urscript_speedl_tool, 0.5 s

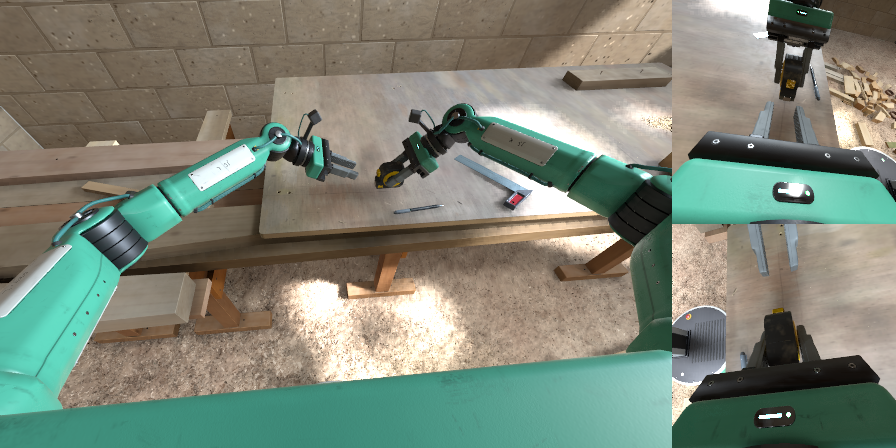R 142 500 555, -70 71 -7, -9 0 100, 38. L 41 474 554, 89 45 8, 9 0 -100, 31. Camera 554, 0 79 62, 100 0 0

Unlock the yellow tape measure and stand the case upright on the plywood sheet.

speedl(in_tool([0.145, -0.020, 0.126, 0.00, 0.00, 0.00]), a=5) # right
rq_move(191) # right
speedl(in_tool([-0.038, 0.000, -0.211, 0.00, 0.00, 0.00]), a=5) # left
rq_move(184) # left
